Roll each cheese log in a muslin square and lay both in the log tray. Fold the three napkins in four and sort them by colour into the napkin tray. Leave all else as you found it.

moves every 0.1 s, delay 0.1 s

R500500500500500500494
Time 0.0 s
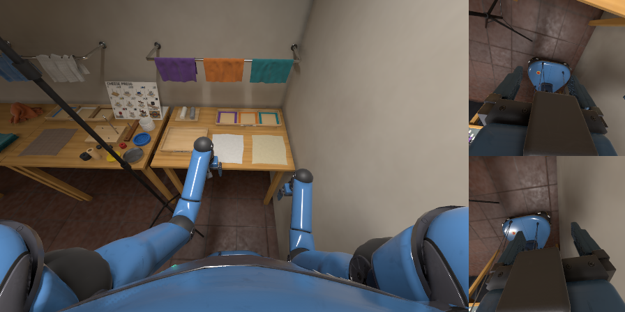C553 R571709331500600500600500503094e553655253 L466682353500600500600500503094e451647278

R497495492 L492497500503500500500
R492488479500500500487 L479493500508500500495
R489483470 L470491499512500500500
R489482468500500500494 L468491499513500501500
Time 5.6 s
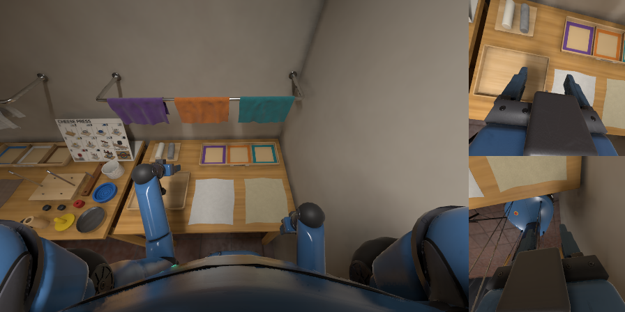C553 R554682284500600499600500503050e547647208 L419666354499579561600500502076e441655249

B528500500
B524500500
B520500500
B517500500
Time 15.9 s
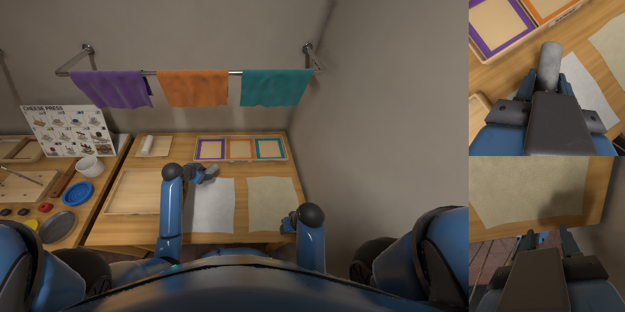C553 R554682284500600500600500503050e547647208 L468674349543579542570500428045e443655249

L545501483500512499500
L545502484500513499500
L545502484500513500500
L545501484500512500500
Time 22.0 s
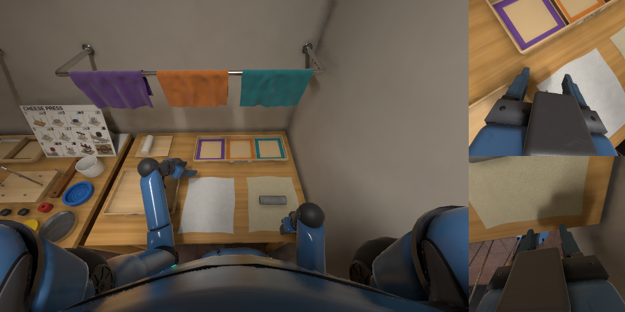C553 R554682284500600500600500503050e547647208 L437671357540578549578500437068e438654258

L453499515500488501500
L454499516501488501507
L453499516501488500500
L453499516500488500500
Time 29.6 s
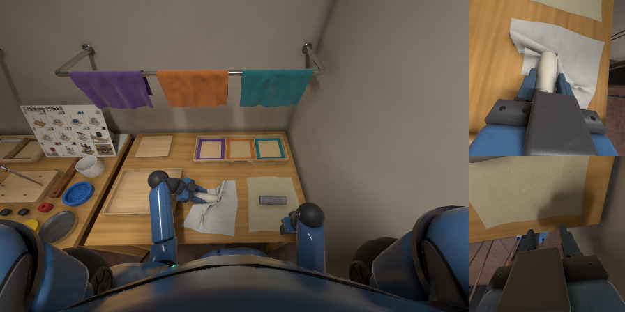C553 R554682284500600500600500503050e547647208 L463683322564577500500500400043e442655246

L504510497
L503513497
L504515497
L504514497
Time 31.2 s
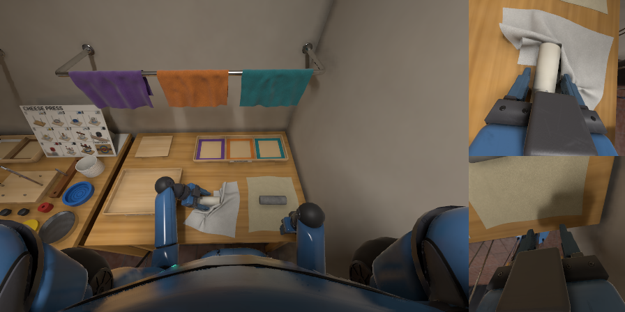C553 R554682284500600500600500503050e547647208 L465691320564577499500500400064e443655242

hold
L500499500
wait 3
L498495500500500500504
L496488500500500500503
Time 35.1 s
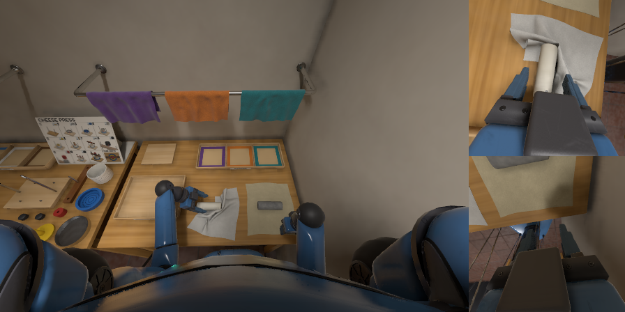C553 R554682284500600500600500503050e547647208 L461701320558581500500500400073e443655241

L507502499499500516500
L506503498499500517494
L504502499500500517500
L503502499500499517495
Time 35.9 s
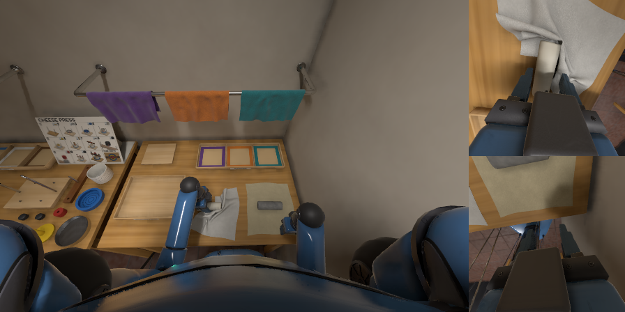C553 R554682285500600500600500503050e547647208 L464704319512599499501499400056e443655242

L500516500500500509500
L499511500500500505500
L499505499500500503500
hold
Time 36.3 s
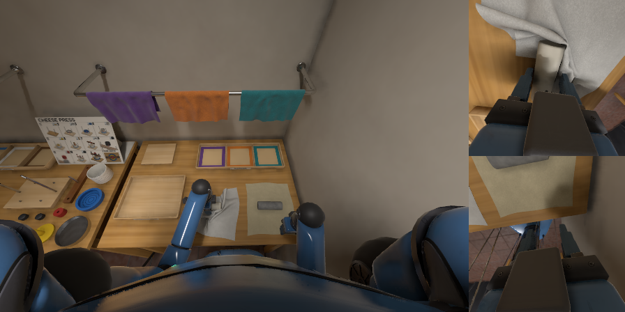C553 R554682284500600500600500503050e547647208 L464711319500600499502499400056e443655242

hold
hold
L500502501500500499503
L500503502500500499492
L500502501500500500500
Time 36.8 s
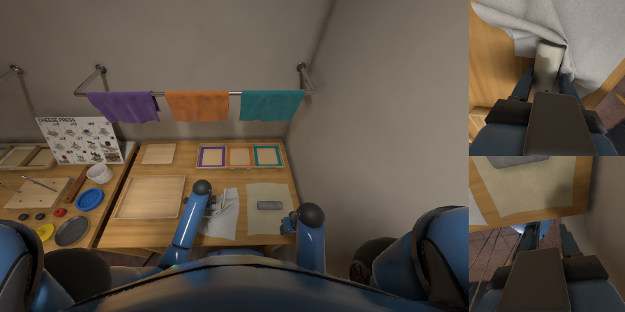C553 R554682284500600500600500503050e547647208 L464711319500600499502499400056e443655243

hold
L500500499500500500492
hold
hold
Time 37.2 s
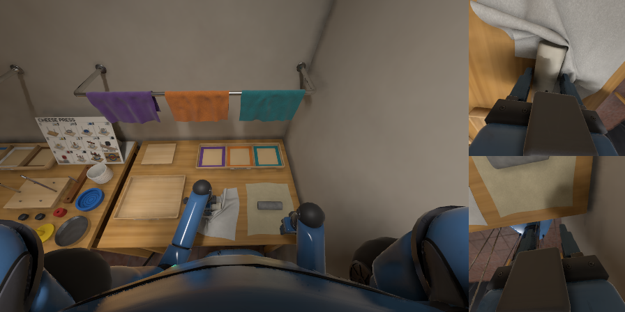C553 R554682284500600500600500503050e547647208 L464711319500600499502499400057e443655242

L500500500500500500492
L500500500500500500492
hold
hold
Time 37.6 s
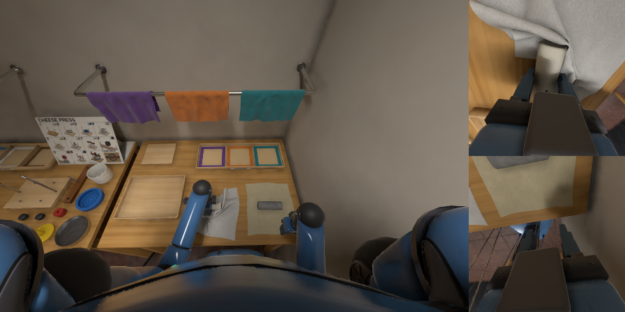C553 R554682284500600500600500503050e547647208 L464712319500600499502499400045e443655242

L500500500500500500492
hold
hold
hold
hold
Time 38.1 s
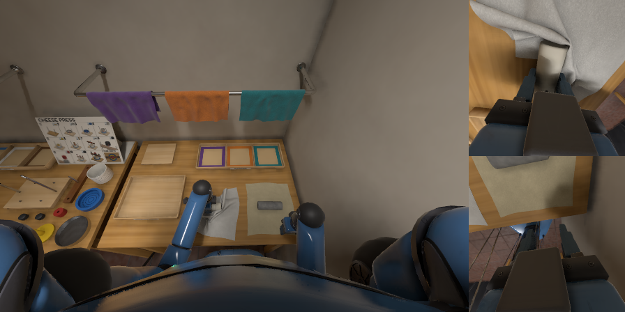C553 R554682284500600500600500503050e547647208 L464712319500600499502499400042e443655243

hold
hold
L500499500500500500492
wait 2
L499494501
L498487502
L496481502
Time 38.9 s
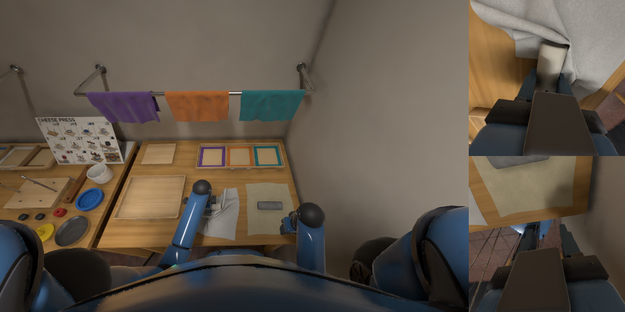C553 R554682284500600500600500503050e547647208 L464710320500600499502499400042e443655243

L493477500
L490477499
L487479499
L487484499
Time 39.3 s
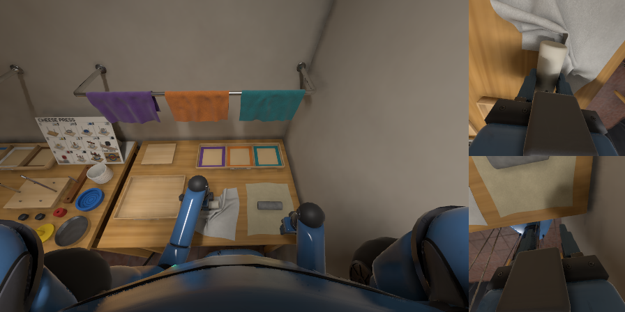C553 R554682284500600500600500503050e547647208 L460701320500600499502499400042e443655243

L490488499
L495493500
hold
hold
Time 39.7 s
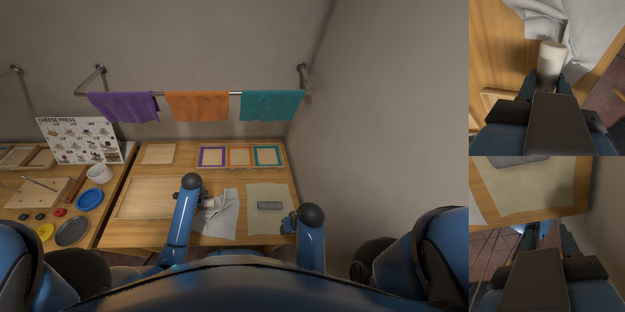C553 R554682284500600500600500503050e547647208 L457696320500600499502499400042e443655243

hold
R497501502500499500500 L497499499
R493503505500498500500 L493499499
R488506509500496500500 L487499498
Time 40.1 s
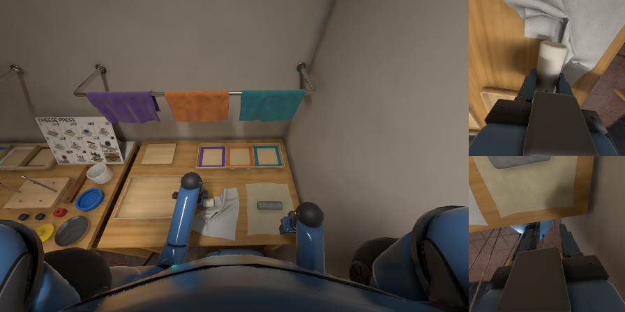C553 R553683286500600500600500505050e548648209 L455696320500600499502499400042e443655243

R481509513500494500503 L482499497
R474512518500491500500 L476499496
R469514522500490500500 L471499496
R466515524500489501500 L469499495
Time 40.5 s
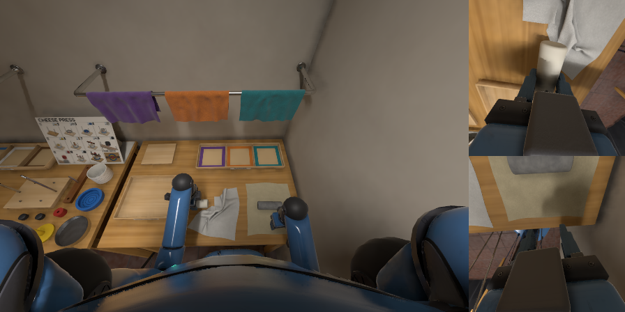C553 R542688293501600499599500517053e556651217 L445696318500600499502499400042e443655240

R464514525500488501494 L470499495
R463513525500488501500 L471499496
R462512525501488501493 L472499496
R462511524501488500500 L473499496
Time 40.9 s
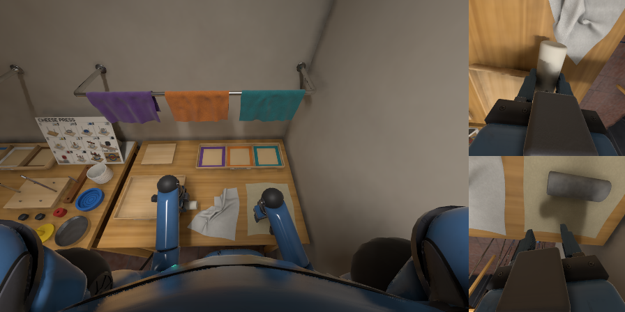C553 R526694304500600499594500534046e556654232 L432696316500600499502499400042e444655239

R461510524500489500500 L474499496
R461510524500489501500 L475499496
R461510523500488501500 L476499496
R461509522500488501500 L477499496
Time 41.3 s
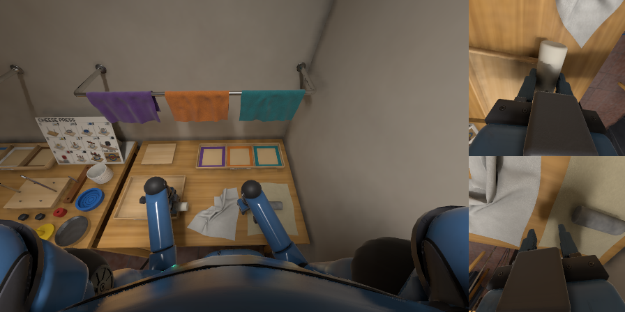C553 R509699314501600499586500550046e550655247 L421696314500600499502499400042e444655240

R460509522500488501497 L478499497
R460508522501488500500 L479500497
R460507522501489500500 L480500497
R461506521500489501500 L482499497
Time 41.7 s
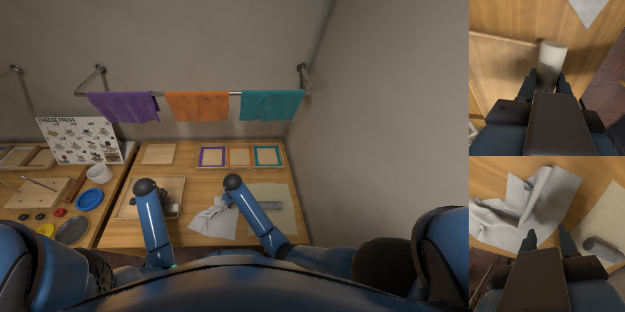C553 R491703324501600500576499565043e539653261 L411696313500600499502499400042e443655242

R463506519500490501500 L483499498
R468504515500491501500 L486500498
R474502512500493501500 L490500498
R483501508501495500500 L494499499
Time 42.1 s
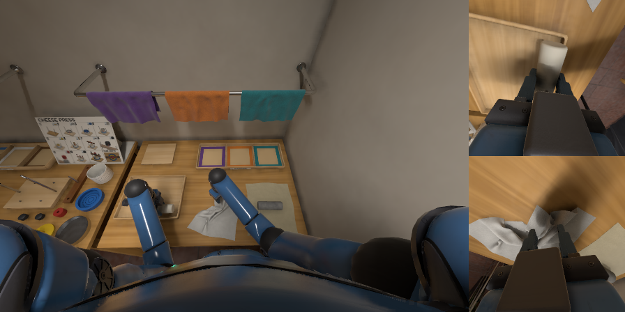C553 R477705331500600499567500574043e529649270 L405697312500600499502499400042e443655244

R490500505501497500500 L497499500
R495500502 L499499500
hold
hold
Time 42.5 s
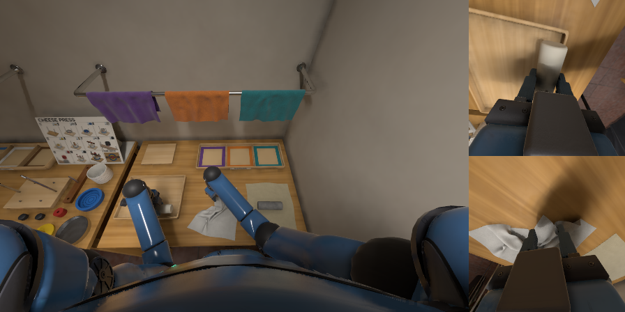C553 R474705332500600500565500576043e527648272 L404697312500600499502499400042e442655244

hold
R501503499500500500496
R502507498500500500492
R502510496
R502512496500500500497
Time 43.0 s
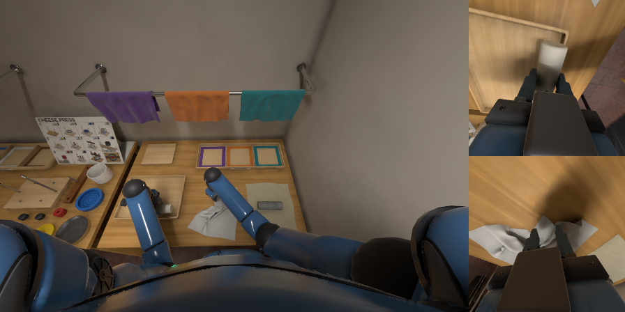C553 R475708332501600500565500576035e528648272 L404697312500600499502499400042e442655244

R502514498
R502514499
R501511500
R500508500
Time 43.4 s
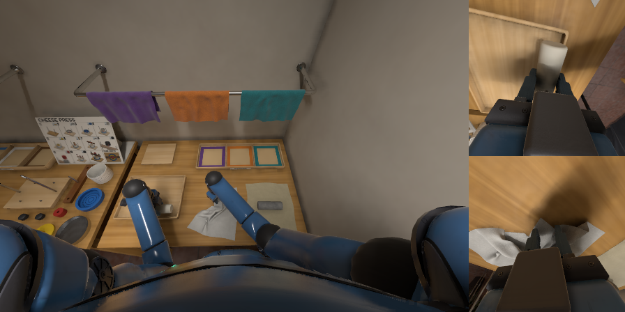C553 R475714331501600500565500576032e528648271 L404697312500600499502499400042e442655244

hold
R500502499
hold
L500499500
R500502499500500501494
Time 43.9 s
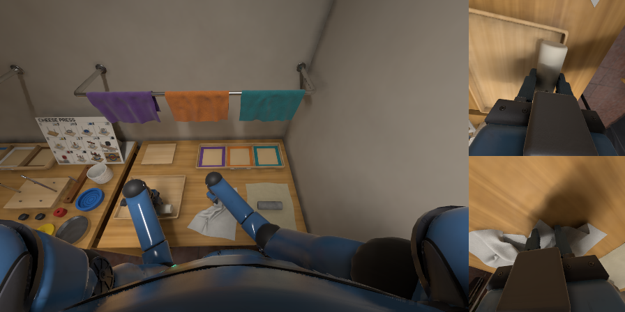C553 R475715331501600500565499576032e528648272 L404697312500600499502499400042e442655244

hold
R500502499499500500500
hold
hold
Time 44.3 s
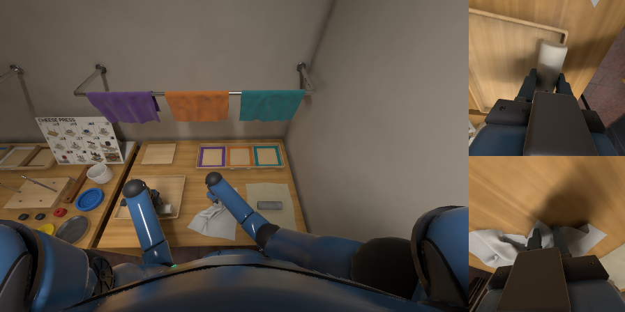C553 R475715331501600500565499576026e528648272 L404697312500600499502499400042e442655244

R501502499500500501495
hold
hold
R500502499
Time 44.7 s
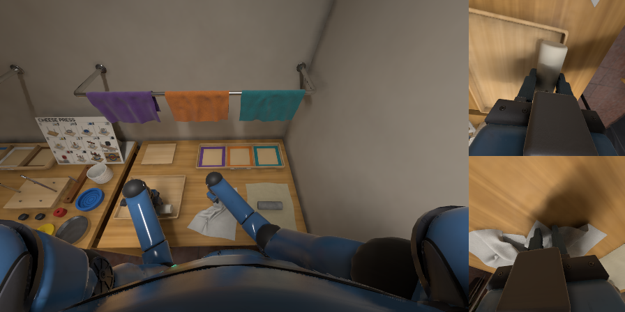C553 R475715331500600500565500576022e528648271 L404696312500600499502499400042e442655244

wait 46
R501502499499500500494
hold
R500502499500500500500
hold
hold
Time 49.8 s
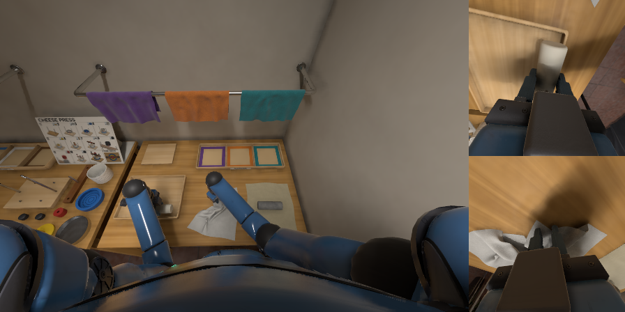C553 R475715331500600500565500576016e528648271 L404697312500600499502499400042e442655244

hold
R501502499499500500495
hold
hold
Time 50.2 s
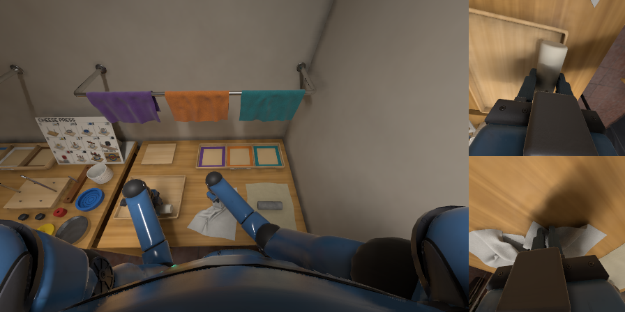C553 R475715331500600500565500576011e528648272 L404697312500600499502499400042e442655244

R500502499500500500500
hold
R500502499500500500497
R500502499500500500509
hold
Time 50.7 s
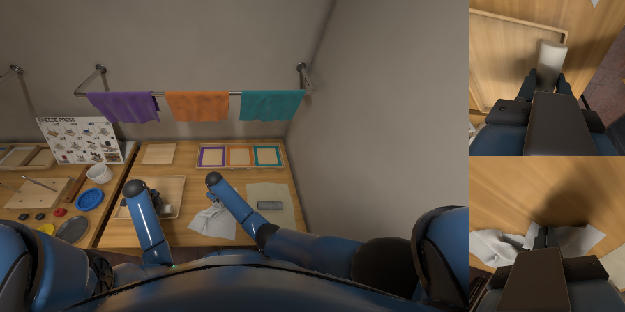C553 R475715331501600500565499576007e528648272 L404696312500600499502499400042e442655244

R501502499500500500497
hold
R501502499499500500497
hold
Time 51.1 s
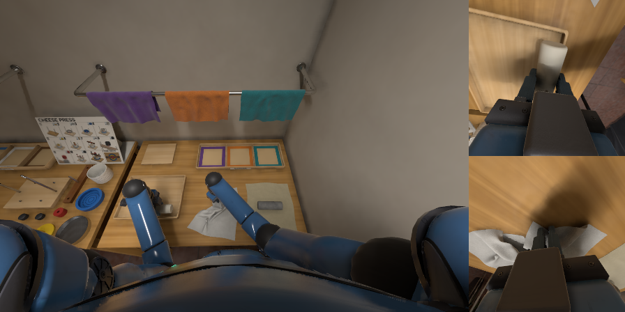C553 R475715331501600500565499576007e528648271 L404697312500600499502499400042e442655244

hold
R501502500500500500495
hold
hold
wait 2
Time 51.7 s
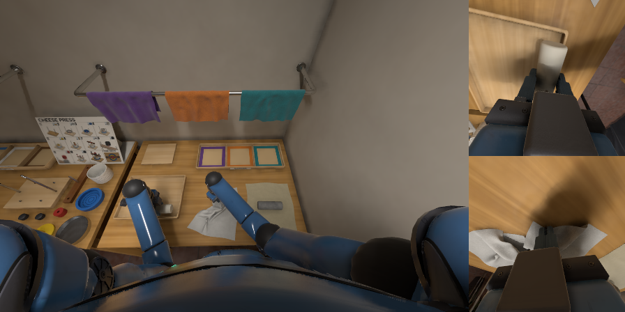C553 R475715331501600500565500576001e528648272 L404696312500600499502499400042e442655244

hold
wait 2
R500497499
R498493498500500500519
R495493497
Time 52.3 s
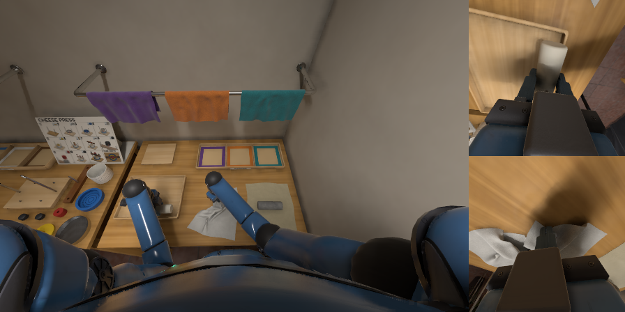C553 R475713331501600500565500576000e528648271 L404697312500600499502499400042e442655244

R493495496500500501528
R492496495
R491499494500500500500
R494502496
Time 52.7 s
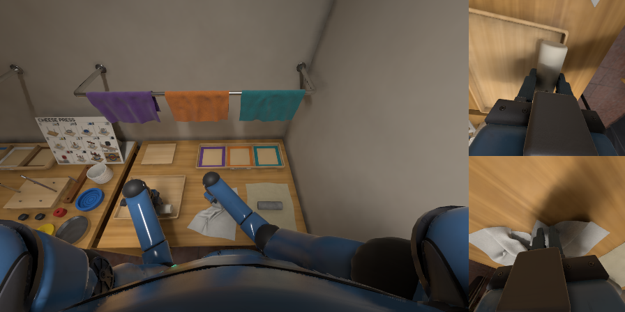C553 R471712329500600500565500576026e527648271 L404696312500600499502499400042e442655244

R498504499
R500505500
R500506500
R500506500
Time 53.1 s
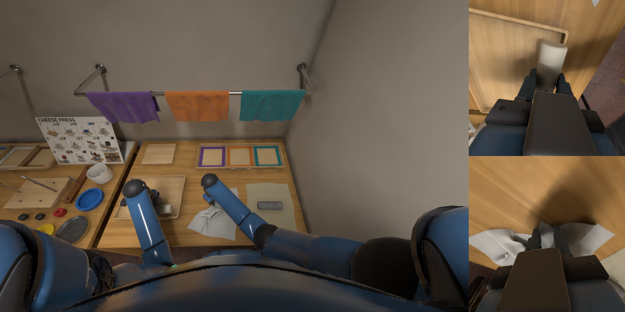C553 R470714328500600500565500576028e526648271 L404697312500600499502499400042e442655244

R500505500
R500504499
hold
R500504499500500500497
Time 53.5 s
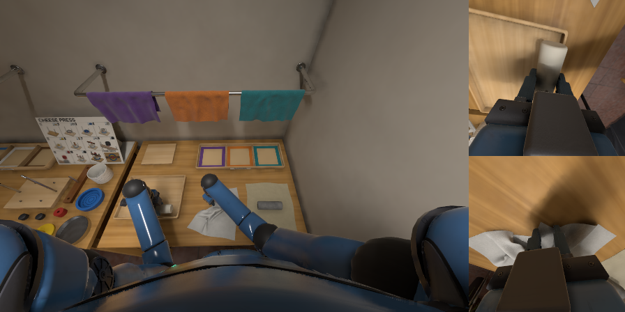C553 R470715329501600500565500576028e526648272 L404696312500600499502499400042e442655244

R500504499500500500496
R500504499500500501509
hold
hold
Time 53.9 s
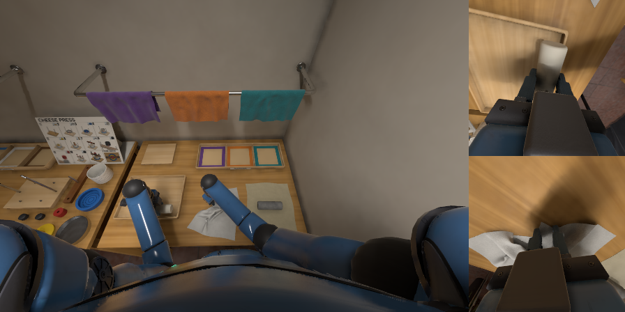C553 R470715329501600501565499576025e526648271 L404697312500600499502499400042e442655244

hold
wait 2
R501504499499499500496
hold
hold
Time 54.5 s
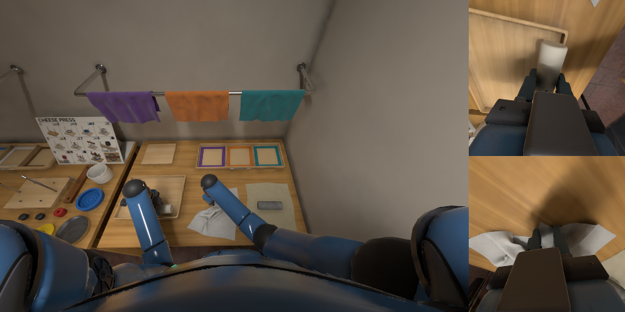C553 R470715329501600500565499576027e525648272 L404696312500600499502499400042e442655244

hold
R501504499499500501495
hold
hold
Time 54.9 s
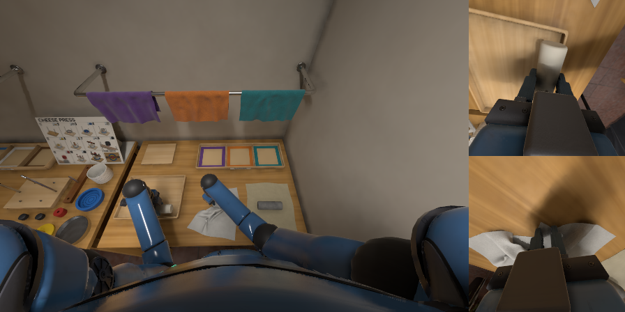C553 R470715329500600500564500576019e526648272 L404696312500600499502499400042e442655244

hold
R500504499500500500495
hold
R501504498
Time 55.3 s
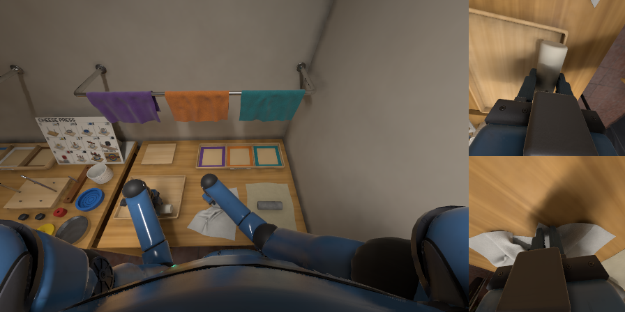C553 R470715329501600501565499576014e525648272 L404696312500600499502499400042e442655244

hold
R501504498499500501496
hold
R500504498499500500497
hold
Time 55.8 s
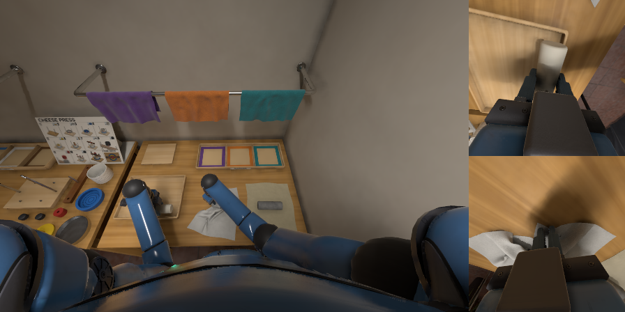C553 R470715329500600500565500576005e526648271 L404696312500600499502499400042e442655244

R501504499500500500497
hold
R501504498
hold
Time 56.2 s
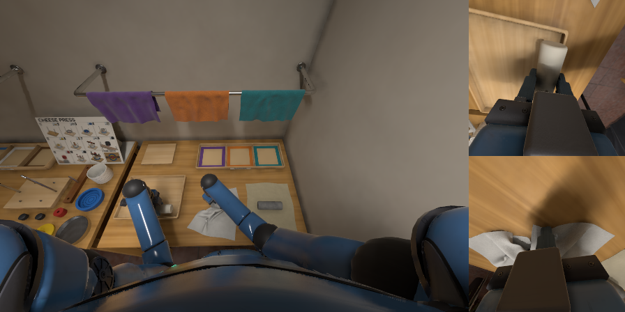C553 R470715329501600501565499576000e526648271 L404696312500600499502499400042e442655244

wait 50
R501500498
R500496498
R499492500
R497491500
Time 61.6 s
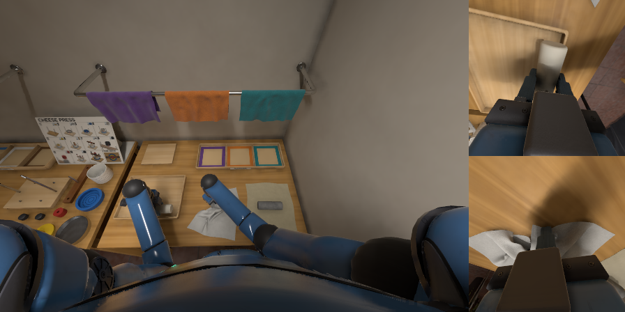C553 R470713328501600500565499576000e526648271 L404696312500600499502499400042e442655244

R491494498
R487498496
R489503497
R494506499
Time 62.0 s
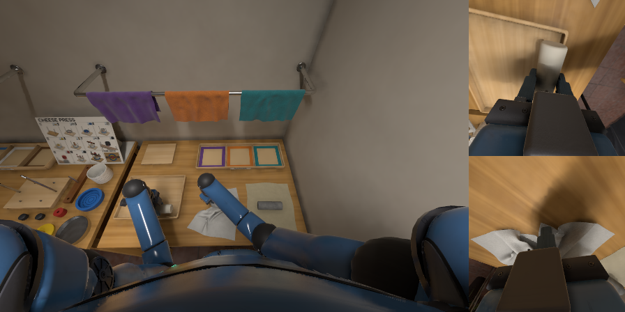C553 R466712327501600500564499576000e523647272 L404696312500600499502499400042e442655244

R498508499
R500509499
R500506500
hold
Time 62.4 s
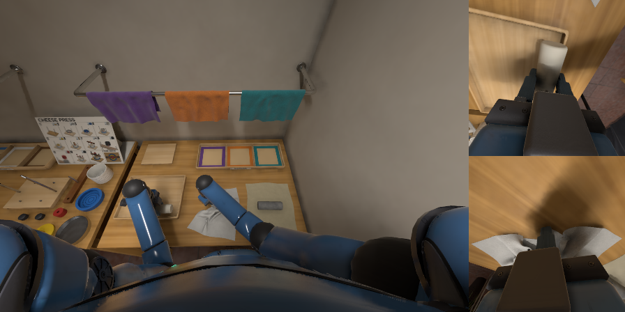C553 R465715327501600500565499576000e523646272 L404696312500600499502499400042e442655244

hold
hold
R498502501500500501500
R496502504
R492502507501500502500
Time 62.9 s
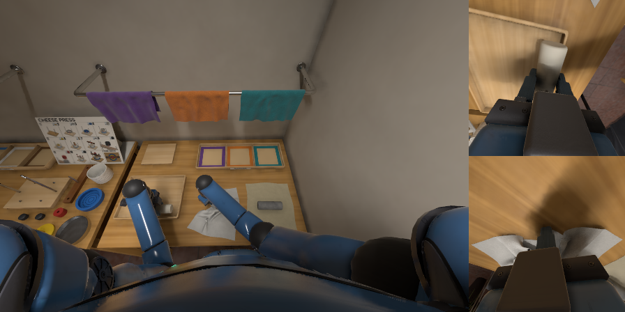C553 R464715328500600500565500576000e522646273 L404697312500600499502499400042e442655244

R488502510502500503500
R486502512503500503500
R486502513503500503500
R487502512503500503500
